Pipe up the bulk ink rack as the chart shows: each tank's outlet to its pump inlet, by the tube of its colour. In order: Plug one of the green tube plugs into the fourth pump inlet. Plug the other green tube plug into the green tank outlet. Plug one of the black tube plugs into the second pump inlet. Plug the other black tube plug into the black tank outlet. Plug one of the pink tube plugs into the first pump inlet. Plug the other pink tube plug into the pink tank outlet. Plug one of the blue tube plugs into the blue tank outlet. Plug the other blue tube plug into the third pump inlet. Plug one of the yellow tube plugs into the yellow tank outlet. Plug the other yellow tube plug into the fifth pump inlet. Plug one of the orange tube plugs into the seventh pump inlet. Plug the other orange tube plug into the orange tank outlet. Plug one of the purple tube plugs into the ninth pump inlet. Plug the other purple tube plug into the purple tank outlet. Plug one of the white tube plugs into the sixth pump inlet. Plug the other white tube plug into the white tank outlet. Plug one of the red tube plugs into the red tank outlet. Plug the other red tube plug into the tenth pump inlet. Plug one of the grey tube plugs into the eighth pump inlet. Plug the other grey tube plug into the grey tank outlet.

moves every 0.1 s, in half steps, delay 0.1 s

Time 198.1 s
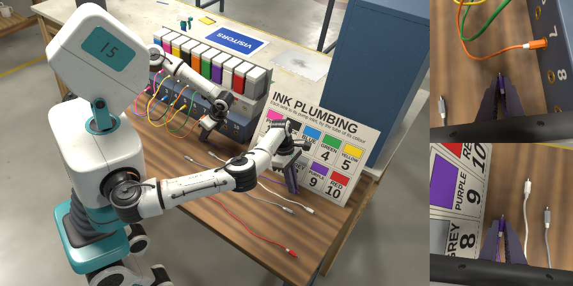C543 R583765471530593477439500421012e526690422 L495765538470593523560500580013e450674545

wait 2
R498492499 L501490498
R496480498 L499480497
R493460501500498500500 L497460496500502500500
R488442501500496500500e497460488 L495442497500504500500
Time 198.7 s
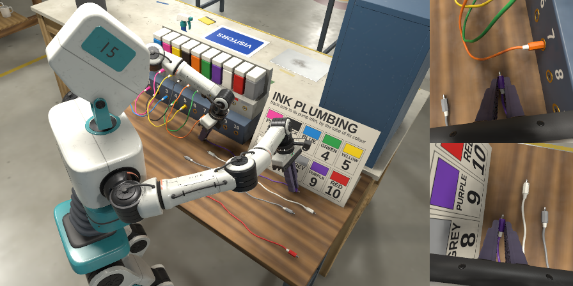C543 R583762471530593477439500420012e526689421 L495762537470593523561500580013e450673545

R479430503500490500500 L490428497500508500500
R470424508500484500500 L487420498500514500500
R460426514500478500500 L480422499499520502500
R453430520500474500500 L475426501499522502500
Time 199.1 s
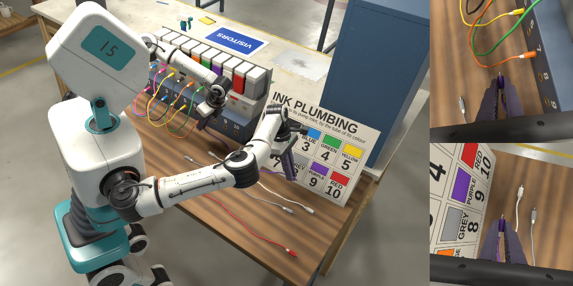C543 R577746472533593481448501415012e525680417 L493745537473593525567500574013e445664546

R450442525499472502500 L471436504502524501500
R449456529499470502500 L470446508502528501500
R448466530499468502500 L470456508499528502500
R450472531500468500500 L468462507499528502500e456474512
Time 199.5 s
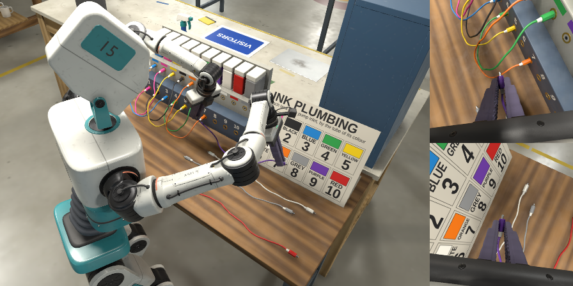C543 R566734478536593488468500405012e524672413 L487732538479593531581499559013e436655549

R450480531500470500500 L468466507499528502500
R449484533499470502500 L467470509499526502500
R450490536499468502500 L469474510500526500500
R449494538500468500500 L469478510500528500500
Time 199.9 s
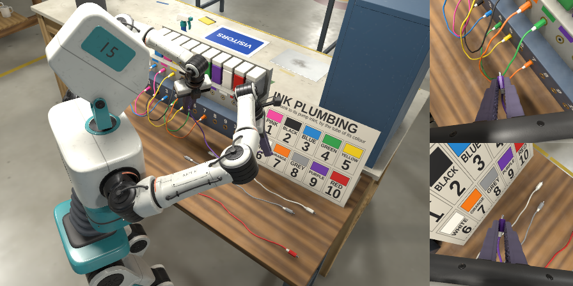C543 R555730485538593497492500400012e523669412 L479725540485593534592500540013e426650553

R449496538500468500500e495490506 L468480511501528503500
R450500540502468501500 L467484513501528503500
R450506540501468503500 L466484515500528500500
R447510541499468502500 L466484515500528500500
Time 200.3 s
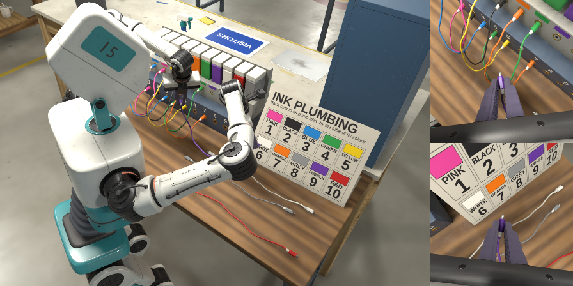C543 R543729494537592507517500401012e522668414 L472720542493593537598500519013e416649558

R448510544500470500500 L466486515499528502500
R448512548500470500500 L467490513499528502500e448504520
R446518548500468500500 L464492514500528500500
R445522549502468501500 L464494516500528500500
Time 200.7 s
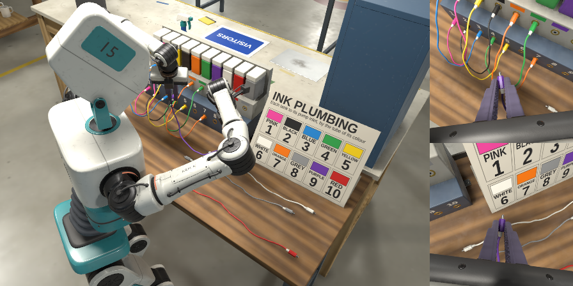C543 R532732504535593515540500408012e521669419 L465718545502593537600500496013e404650563

R448524553502468501500 L465494517499528502500
R450528558500468500500 L465496517501528503500
R453536562500470500500 L465498519502526501500
R456542563502470501500 L465500519500526500500
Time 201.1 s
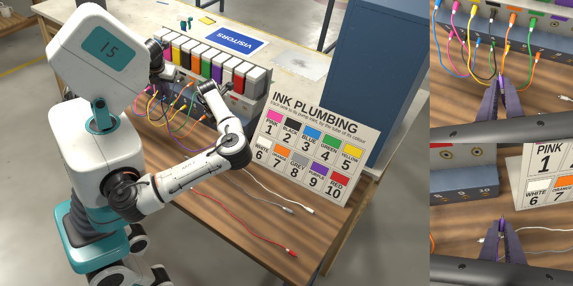C543 R520738516530593523561500421012e520672427 L457716549510593536597500474013e391655569

R463546564502472501500e487524547 L467500518499526502500
R473548562500476500500 L471500515499522502500
R484544557501480498500 L477502511500516500500
R496538551503486499500 L485502508500512500500
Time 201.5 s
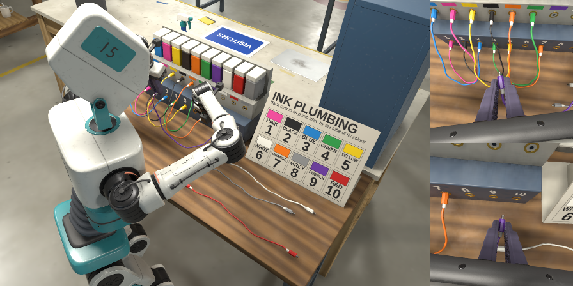C543 R512748530524593528576500435012e517677438 L450717553516593533590500457013e379663573

R507528541502492501500 L492502503502508501500
R512520530 L496500500
R508510520
R505504513
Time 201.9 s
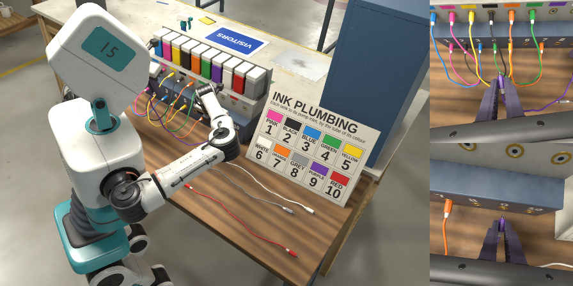C543 R514754538522593530579500439012e514683445 L448717553518593533588500453013e375666574

hold
R502500501
L502500501500502500500
hold
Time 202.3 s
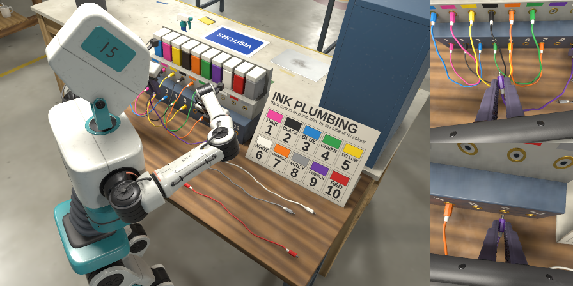C543 R514754539523593530579500439012e513684446 L448717553518593533588500453013e375666574

L500500500
hold
R503498504
R506498505
R505500507500498500500
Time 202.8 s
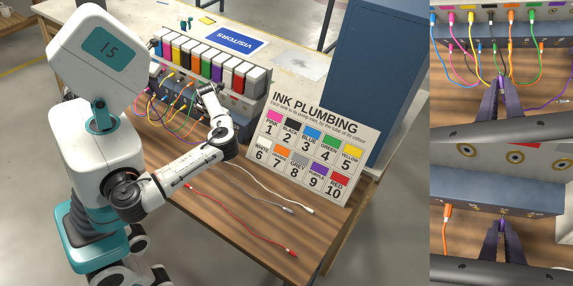C543 R515754540523593530579500439012e513684446 L448717554518593533588500452013e375666574

R505500507
R505500507
R505498507
R506498510
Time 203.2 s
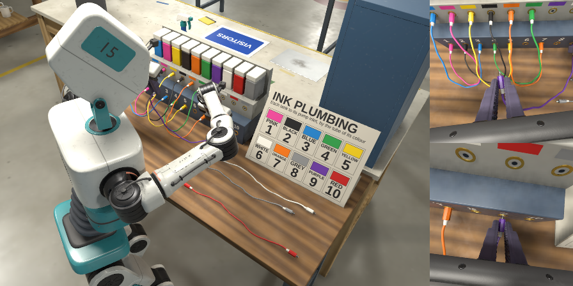C543 R516754541522593530580500440012e513684447 L448717553518593533588500452013e375666574

R508498511
R508498511
R511498514
R513500515504500497500
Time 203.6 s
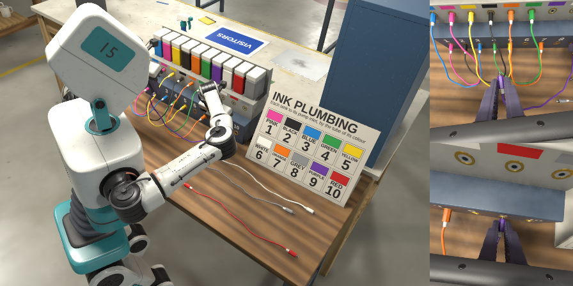C543 R516754542522593529580500439012e512685448 L448717553518593533588500452013e375666574

R512500517
hold
hold
hold
R504500506
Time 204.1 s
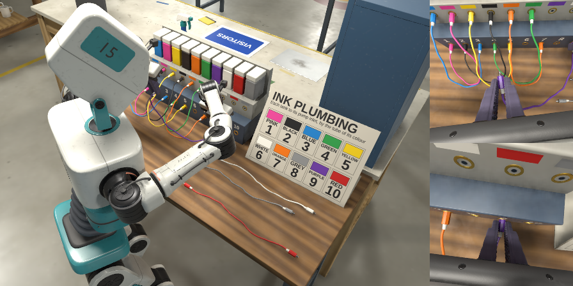C543 R517754543522593528579500439012e511685449 L448717553518593533588500452013e375666574

R502498501504500497515
R500498500503500499513
hold
hold
